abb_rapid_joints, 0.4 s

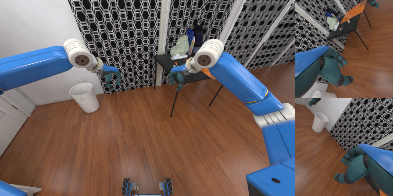R joints 55 55 -27 114 65 -89 31, 567 -149 1023, 1 0 -100, 91 42 0, 39, tips 15 20 124, 21 74 125, 4 74 125. L joints 76 76 -59 114 81 -64 34, 568 173 1023, 0 0 -100, -90 43 0, 40, tips 15 -19 124, 21 -74 125, 4 -75 125. Torso joints 540. Base. Head 0 43. Camera 136 -1 1336, 73 0 -68, 0 -100 0
T_ROB_R: MoveAbsJ [55.1,54.7,-27.3,113.9,64.8,-88.9,31.0], vmax, fine, tool0;
T_ROB_R: g_MoveTo 39.4;
T_ROB_R: Set_thumb [15.1,19.6,124.1];
T_ROB_R: Set_index [20.9,73.9,125.5];
T_ROB_R: Set_middle [4.2,74.3,125.0];
T_ROB_L: MoveAbsJ [75.7,76.0,-59.2,114.3,81.0,-64.1,34.1], vmax, fine, tool0;
T_ROB_L: g_MoveTo 40.2;
T_ROB_L: Set_thumb [15.1,-19.1,123.9];
T_ROB_L: Set_index [21.1,-74.0,125.5];
T_ROB_L: Set_middle [3.9,-74.5,125.1];
Set_torso [540.1];
Set_base [0.0,0.0,0.0];
Set_head [0.0,43.0];

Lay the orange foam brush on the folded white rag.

T_ROB_R: MoveAbsJ [55.3,54.5,-27.5,113.5,64.7,-88.9,30.8], vmax, fine, tool0;
T_ROB_R: g_MoveTo 39.5;
T_ROB_R: Set_thumb [15.3,19.8,124.1];
T_ROB_R: Set_index [20.9,73.9,125.4];
T_ROB_R: Set_middle [4.2,74.6,125.1];
T_ROB_L: MoveAbsJ [75.6,75.8,-59.3,114.0,81.1,-64.0,33.8], vmax, fine, tool0;
T_ROB_L: g_MoveTo 40.5;
T_ROB_L: Set_thumb [15.2,-18.8,123.9];
T_ROB_L: Set_middle [3.9,-74.6,125.1];
Set_base [74.1,55.6,-4.6];
Set_head [-0.2,43.0];
